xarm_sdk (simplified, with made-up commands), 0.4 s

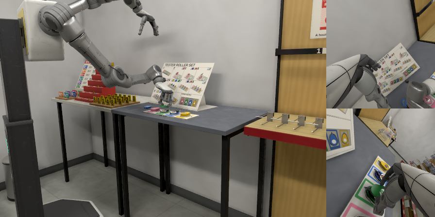R 672 -217 900, -14 -3 -99, 17 -98 0, 22, tips 15 21 123, 18 70 124, 7 48 68, -12 46 60. L 675 -39 1347, 0 0 -100, -100 0 0, 104, tips 9 10 133, 25 -112 135, 7 -113 135, -11 -113 131. Base. Camera -223 -1519 1196, 55 81 -19, 83 -56 -3
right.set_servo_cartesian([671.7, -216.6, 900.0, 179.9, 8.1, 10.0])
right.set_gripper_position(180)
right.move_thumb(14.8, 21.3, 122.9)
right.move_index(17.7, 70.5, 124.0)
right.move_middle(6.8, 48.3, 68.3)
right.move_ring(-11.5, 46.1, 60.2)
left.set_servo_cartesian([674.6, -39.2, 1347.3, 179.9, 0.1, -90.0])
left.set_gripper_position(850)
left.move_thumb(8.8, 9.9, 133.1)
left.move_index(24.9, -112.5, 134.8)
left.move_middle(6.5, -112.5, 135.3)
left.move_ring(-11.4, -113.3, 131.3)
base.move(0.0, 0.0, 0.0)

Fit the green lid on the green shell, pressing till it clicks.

right.set_servo_cartesian([671.1, -215.5, 888.3, 179.9, 8.2, 9.5])
right.set_gripper_position(60)
right.move_thumb(18.8, 35.3, 119.9)
right.move_index(20.7, 56.7, 118.1)
right.move_middle(6.8, 48.3, 68.2)
right.move_ring(-11.6, 46.1, 60.2)
left.set_servo_cartesian([674.6, -39.4, 1347.3, 179.9, 0.1, -90.0])
base.move(0.0, 0.1, 0.0)
